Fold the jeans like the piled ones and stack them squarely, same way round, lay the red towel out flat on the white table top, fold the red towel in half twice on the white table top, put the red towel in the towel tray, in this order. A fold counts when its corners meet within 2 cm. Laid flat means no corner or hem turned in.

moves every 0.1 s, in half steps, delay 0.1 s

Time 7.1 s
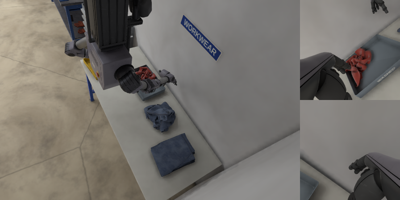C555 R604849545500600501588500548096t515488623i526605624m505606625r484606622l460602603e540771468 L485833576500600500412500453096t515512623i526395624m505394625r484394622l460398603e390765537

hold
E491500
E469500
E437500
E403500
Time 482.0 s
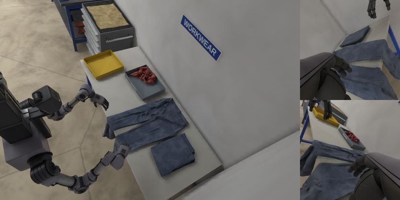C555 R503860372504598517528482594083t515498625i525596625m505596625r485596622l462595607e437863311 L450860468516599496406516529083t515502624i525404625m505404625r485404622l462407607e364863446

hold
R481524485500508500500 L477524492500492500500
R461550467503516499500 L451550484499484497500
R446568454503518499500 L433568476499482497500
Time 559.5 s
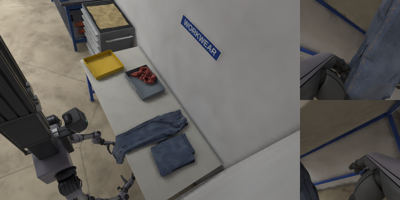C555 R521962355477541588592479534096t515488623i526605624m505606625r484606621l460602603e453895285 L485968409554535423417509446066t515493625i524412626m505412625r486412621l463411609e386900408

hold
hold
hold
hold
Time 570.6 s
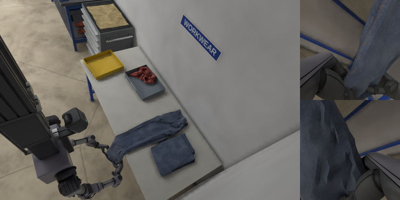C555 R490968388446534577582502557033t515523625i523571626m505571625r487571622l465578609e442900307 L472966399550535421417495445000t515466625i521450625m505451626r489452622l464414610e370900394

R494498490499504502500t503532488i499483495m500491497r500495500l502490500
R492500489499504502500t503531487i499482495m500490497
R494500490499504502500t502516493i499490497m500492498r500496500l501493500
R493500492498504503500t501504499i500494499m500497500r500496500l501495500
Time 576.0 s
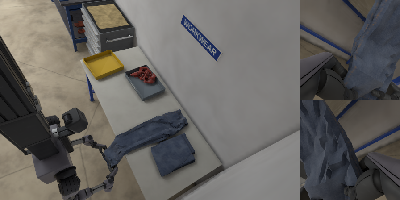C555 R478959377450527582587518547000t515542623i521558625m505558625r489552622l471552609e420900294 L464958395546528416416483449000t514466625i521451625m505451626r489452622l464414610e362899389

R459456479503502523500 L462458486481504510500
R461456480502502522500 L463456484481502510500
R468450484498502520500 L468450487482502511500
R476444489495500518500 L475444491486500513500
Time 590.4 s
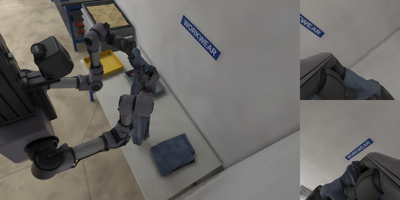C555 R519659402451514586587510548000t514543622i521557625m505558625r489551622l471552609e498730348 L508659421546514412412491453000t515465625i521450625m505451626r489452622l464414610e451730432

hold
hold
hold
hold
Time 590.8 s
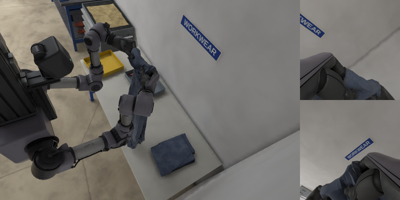C555 R519659402451514586587510548000t514543622i521557625m505558625r489551622l471552609e498730348 L508659421546514412412491453000t515465625i521450625m505451626r489452622l464414610e451730432

hold
hold
B499499500
B495494497
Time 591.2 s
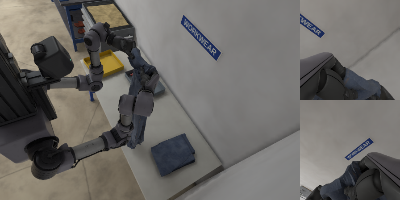C555 R519659402451514586587510548000t514543622i521557625m505558625r489551622l471552609e498730348 L508659421546514412412491453000t515465625i521450625m505451626r489452622l464414610e451730432

B487485492
B478475486
B469465480
B463458476
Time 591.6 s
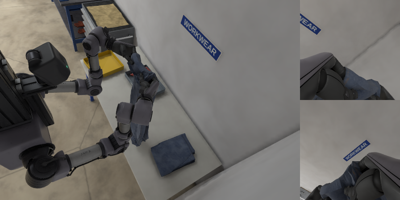C555 R518659389454513588589510545000t514543622i521557625m505558625r489551622l471552609e496730339 L508659408543514411411491455000t515465625i521450625m505451626r489452622l464414610e452730424

B459454474
B458452473
B459453474
B462456476
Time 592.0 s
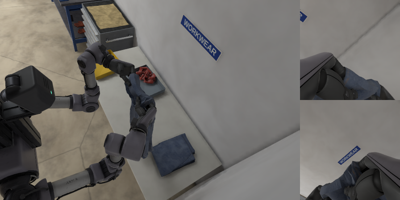C555 R515659355461513591592510538000t514543622i521557625m505558625r489551622l471552609e490730307 L506659374536514408408491462000t515465625i521450625m505451626r489452622l464414610e451730395

B468463479
B475472484
B484482490
hold
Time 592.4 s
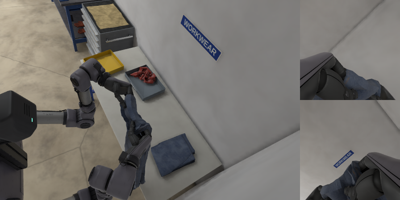C555 R511659329466514593594510533000t514543622i521557625m505558625r489551622l471552609e482730281 L503659349531514406406491467000t515465625i521450626m505451626r489452622l464414610e450730371

hold
hold
hold
hold
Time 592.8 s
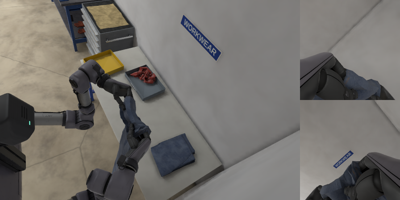C555 R511659328466514593594510533000t514543622i521557625m505558625r489551622l471552609e481730278 L503659348531514406406491468000t515465625i521450626m505451626r489452622l464415610e449730368

hold
R500500500500500500500
hold
hold
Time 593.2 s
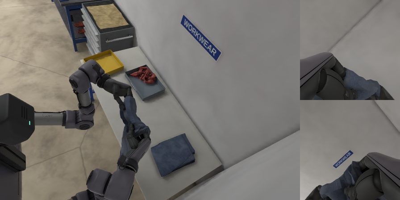C555 R511659328466513593594511533000t514543622i521557625m505558625r489551622l471552609e481731278 L503659348531514406406491468000t515465625i521450626m505451626r489452622l464414610e449730368

hold
hold
hold
hold
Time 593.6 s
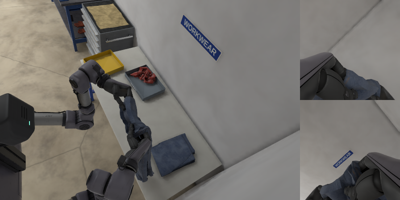C555 R511659328466513593594510533000t514543622i521557625m505558625r489551622l471552609e481731278 L503659348531514406406491468000t515465625i521450626m505451626r489452622l464414610e449730368

hold
hold
hold
hold
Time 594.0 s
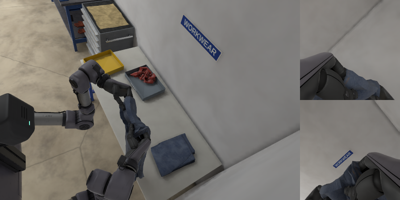C555 R511659328466513593594511533000t514543622i521557625m505558625r489551622l471552609e481731278 L503659348531514406406491468000t515465625i521450626m505451626r489452622l464414610e449730368

hold
hold
hold
hold
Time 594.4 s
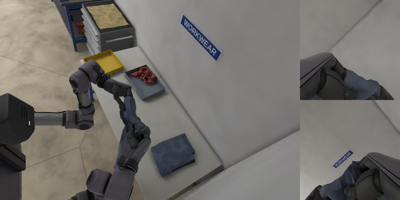C555 R511659328466513593594511533000t514543622i521557625m505558625r489551622l471552609e481731278 L503659348531514406406491468000t515465625i521450626m505451626r489452622l464414610e449730368

hold
hold
hold
hold
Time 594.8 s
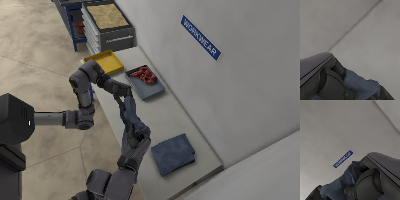C555 R511659328466513593594510533000t514543622i521557625m505558625r489551622l471552609e481731278 L503659348531514406406491468000t515465625i521450626m505451626r489452622l464415610e449730368

hold
hold
hold
hold
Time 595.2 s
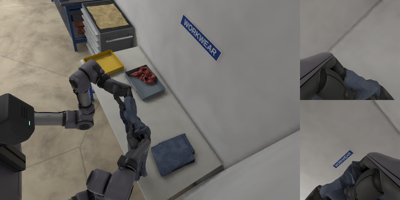C555 R511659328466513593594511533000t514543622i521557625m505558625r489551622l471552609e481731278 L503659348531514406406491468000t515465625i521450626m505451626r489452622l464414610e449730368

hold
hold
hold
hold
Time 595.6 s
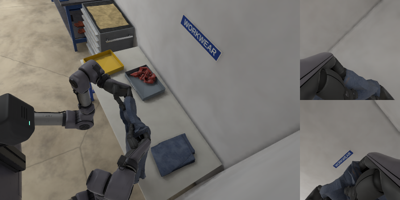C555 R511659328466513593594511533000t514543622i521557625m505558625r489551622l471552609e481731278 L503659348531514406406491468000t515465625i521450626m505451626r489452622l464414610e449730368

hold
hold
hold
hold
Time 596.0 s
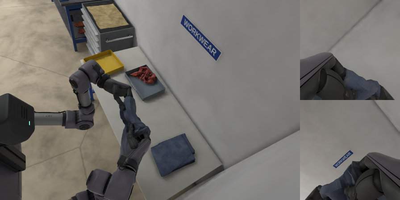C555 R511659328466513593594511533000t514543622i521557625m505558625r489551622l471552609e481731278 L503659348531514406406491468000t515465625i521450626m505451626r489452622l464414610e449730368

hold
hold
hold
hold
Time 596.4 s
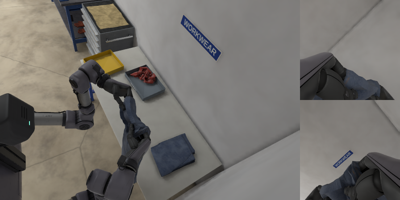C555 R511659328466513593594511533000t514543622i521557625m505558625r489551622l471552609e481731278 L503659348531514406406491468000t515465625i521450626m505451626r489452622l464414610e449730368

hold
hold
hold
hold
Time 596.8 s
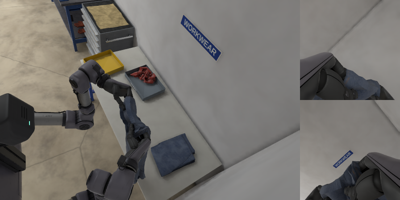C555 R511659328466513593594511533000t514543622i521557625m505558625r489551622l471552609e481731278 L503659348531514406406491468000t515465625i521450626m505451626r489452622l464414610e449730368

hold
hold
hold
hold
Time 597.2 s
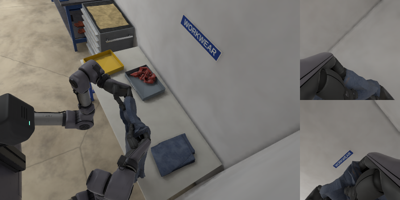C555 R511659328466513593594511533000t514543622i521557625m505558625r489551622l471552609e481731278 L503659348531514406406491468000t515465625i521450626m505451626r489452622l464414610e449730368

hold
hold
hold
hold
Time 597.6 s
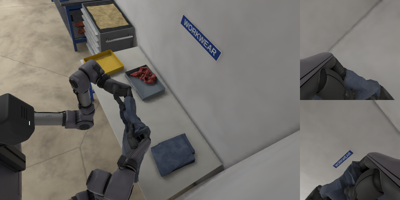C555 R511659328466513593594511533000t514543622i521557625m505558625r489551622l471552609e481731278 L503659348531514406406491468000t515465625i521450626m505451626r489452622l464414610e449730368

hold
hold
hold
hold
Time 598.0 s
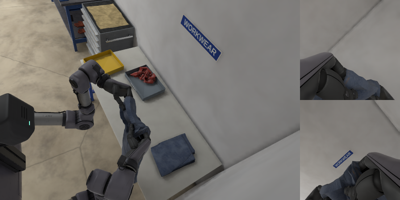C555 R511659328466513593594511533000t514543622i521557625m505558625r489551622l471552609e481731278 L503659348531514406406491468000t515465625i521450626m505451626r489452622l464414610e449730368

hold
hold
hold
hold
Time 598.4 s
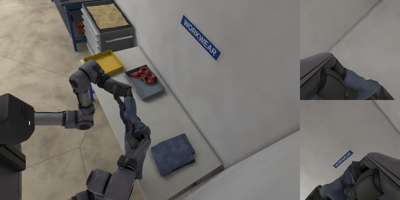C555 R511659328466513593594511533000t514543622i521557625m505558625r489551622l471552609e481731278 L503659348531514406406491468000t515465625i521450626m505451626r489452622l464414610e449730368

hold
hold
hold
hold
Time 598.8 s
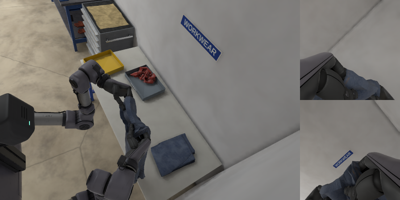C555 R511659328466513593594511533000t514543622i521557625m505558625r489551622l471552609e481731278 L503659348531514406406491468000t515465625i521450626m505451626r489452622l464414610e449730368

hold
hold
hold
hold
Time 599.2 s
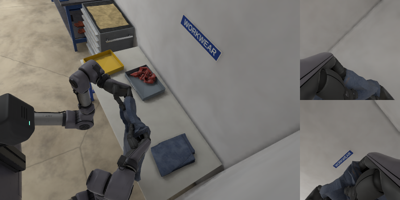C555 R511659328466513593594511533000t514543622i521557625m505558625r489551622l471552609e481731278 L503659348531514406406491468000t515465625i521450626m505451626r489452622l464414610e449730368

hold
hold
hold
hold
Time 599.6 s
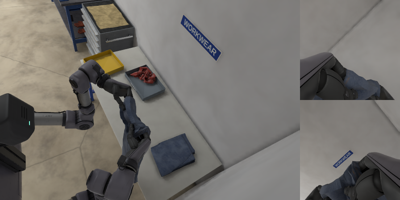C555 R511659328466513593594511533000t514543622i521557625m505558625r489551622l471552609e481731278 L503659348531514406406491468000t515465625i521450626m505451626r489452622l464414610e449730368

hold
R502526501498498499500 L501526498499500502500
R504554499495496502500 L503556499497500503500
R505570498492496504500 L503572497496502505500
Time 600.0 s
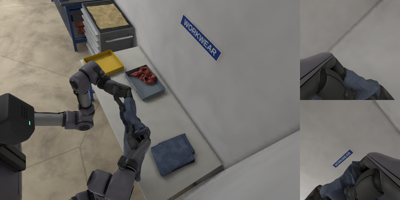C555 R511663328465514593594511534000t514543622i521557625m505558625r489551622l471552609e481732278 L503662348531514406406490468000t515465625i521450626m505451626r489452622l464414610e449732368

R507566498493496502500 L503568497497502503500
R506566500493496502500 L503568497498500506500
R504568499493496502500 L503568497496500505500
R504568499493496502500 L505568498496502505500
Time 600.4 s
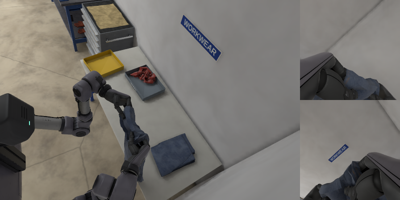C555 R512677328462518591592516535000t514543622i521557625m505558625r489551622l471552609e477742275 L503677347530513405406485468000t515465625i521450626m505451626r489452622l464414610e444744364

R505568498493496502500 L505568498
R507566498493496502500 L504568499499502504500
R506568500492496504500 L503568499496500505500
R506566500492496504500 L503568499496500505500
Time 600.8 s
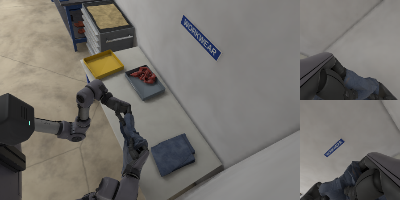C555 R513694327459521589591520537000t514543622i521557625m505558625r489551622l471552609e472753271 L504694347529511405407481470000t515465625i521450626m505451626r489452622l464414610e435757360

R506566500493496502500 L503568497498500506500
R507566498491498501500 L503568499498500506500
R505566498489500500500 L503570499498500506500
R504566499489500500500 L504568499498500506500
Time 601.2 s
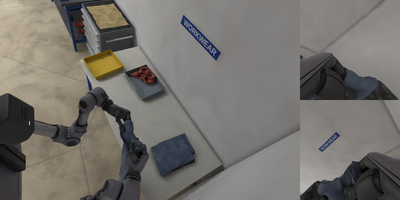C555 R514709327457526586590524537000t514543622i521557625m505558625r489551622l471552609e467759269 L505709347528510405408476470000t515465625i521450626m505451626r489452622l464414610e428765356

R504566499489500502500 L507566498497500508500
R504566499489500502500 L505566498497500508500
R505566498489500500500 L505568498497500508500
R504568499489498500500 L505570498499500508500
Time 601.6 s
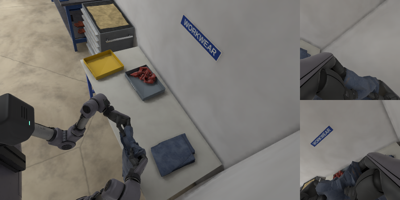C555 R515721327456531585589529536000t514543622i521557625m505558625r489551622l471552609e463763268 L506721346528510404409471471000t515465625i521450625m505451626r489452622l464414610e423770354

R504568499489498500500 L505568498499500508500
R504566499489500500500 L505568498498500506500
R505568498489500502500 L505570498497500508500
R505566498489500502500 L503568499497500508500
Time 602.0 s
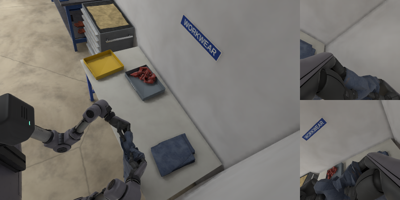C555 R516736326455536582588533534000t514543622i521557625m505558625r489551622l471552609e457768268 L506736346527510404410466471000t515465625i521450625m505451626r489452622l464414610e416775352

R507560498489500500500 L503562499498500506500
R504538501 L503542499499500504500
R502514501496500499500
hold
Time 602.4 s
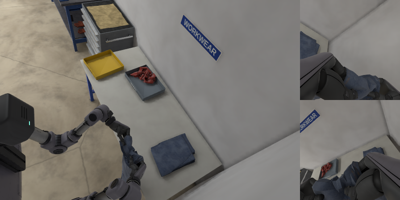C555 R516747326455540580588536532000t514543622i521557625m505558625r489551622l471552609e453771268 L507747345526509404412462472000t515465625i521450625m505451626r489452622l464414610e411778350

hold
L500498500 B501501500
B505501500
B513502499
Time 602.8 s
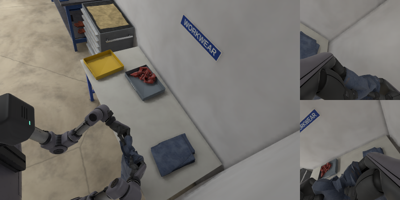C555 R517747326455541579588536532000t514543622i521557625m505558625r489551622l471552609e453771268 L507747346526510404412462472000t515465625i521450626m505451626r489452622l464414610e411778350

B524504499
B535506498
B544508498
B551509498
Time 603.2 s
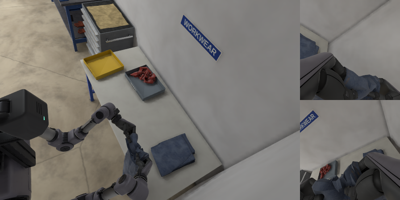C555 R527747331455541580588536531000t514543622i521557625m505558625r489551622l471552609e461771273 L517747351526510404412462472000t515465625i521450625m505451626r489452622l464414610e419778354

B557511497
B564512497
B567512497
B570512497
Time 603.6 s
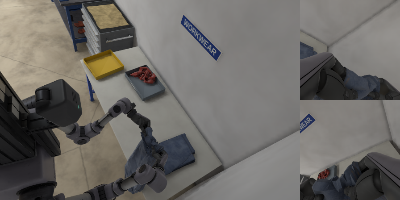C555 R549747342456541580588536531000t514543622i521557625m505558625r489551622l471552609e481771284 L539747362525510404412462473000t515465625i521450625m505451626r489452622l464414610e440778366

B570512496
B567512496
B565511497
B560510497
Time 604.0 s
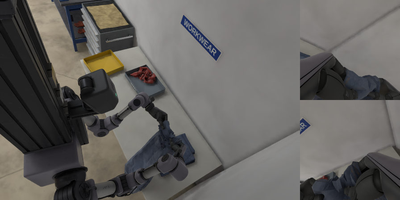C555 R575747355457541580589536530000t514543622i521557625m505558625r489551622l471552609e507771297 L566747375524510403411462474000t515465625i521450625m505451626r489452622l464414610e467778380

B555509497
B545508498
B537507499
B528506499
